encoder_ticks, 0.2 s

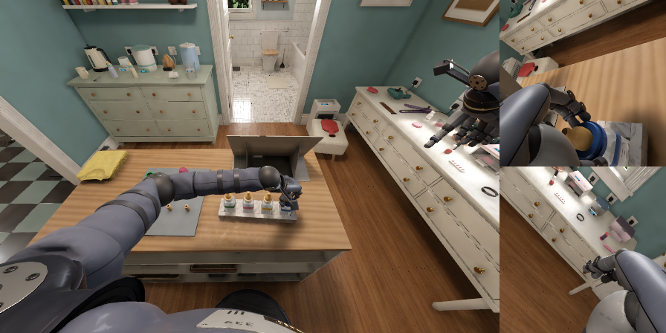R joints 103 56 -92 83 59 -100 85, 604 -453 405, 0 0 -100, 43 -90 0, 96, tips 15 -12 123, 21 106 124, 4 106 125, -13 107 122, -28 104 102. L joints 56 20 -80 96 39 -58 32, 502 -64 122, 0 -2 -100, -69 72 -1, 45, tips 21 -15 124, 23 -76 125, 5 -75 125, -10 -40 61, -21 -39 55. Torso joints 845. Base. Camera 128 16 705, 66 14 -74, 20 -98 0
3225,2682,1006,2989,2715,912,3018,96,15,-12,123,21,106,124,4,106,125,-13,107,122,-28,104,102,2681,2272,1143,3144,2493,1390,2415,45,21,-15,124,23,-76,125,5,-75,125,-10,-40,61,-21,-39,55,845,0,0,2048

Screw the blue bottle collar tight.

3225,2682,1006,2989,2715,912,3018,96,15,-12,123,21,106,124,4,106,125,-13,107,122,-28,104,102,2703,2277,1159,3172,2513,1355,2423,57,18,-10,124,23,-83,125,6,-83,125,-10,-40,63,-21,-39,57,845,0,0,2048
